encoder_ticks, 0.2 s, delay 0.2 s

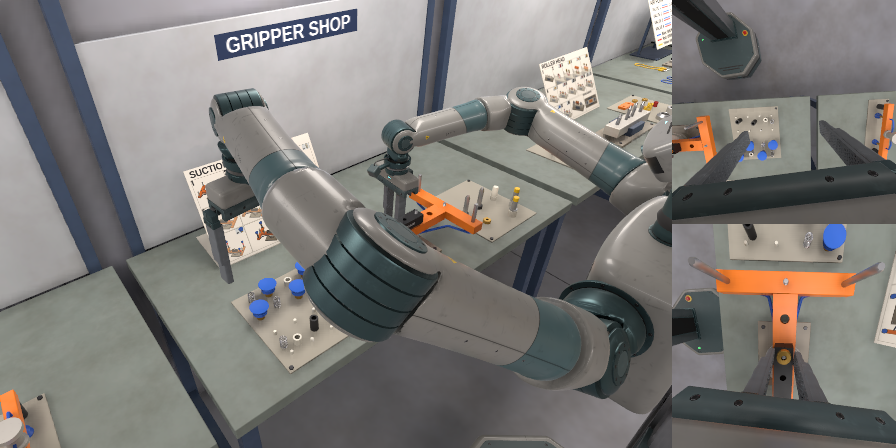R joints 103 16 -101 84 -77 84 -12, 652 -30 139, 0 0 -100, 98 -21 0, 35. L joints -23 132 31 88 128 -92 18, 544 472 376, 0 0 -100, 0 100 0, 128. Torso joints 680. Base. Camera 9 785 887, 59 -55 -59, -69 -73 -2
3221,2226,895,2999,1175,3003,1909,35,1789,3545,2398,3045,3499,998,2253,128,680,0,0,2048

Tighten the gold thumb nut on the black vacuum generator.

3195,2232,935,3002,1146,3030,1265,35,1789,3544,2397,3047,3499,999,2254,128,681,0,0,2048
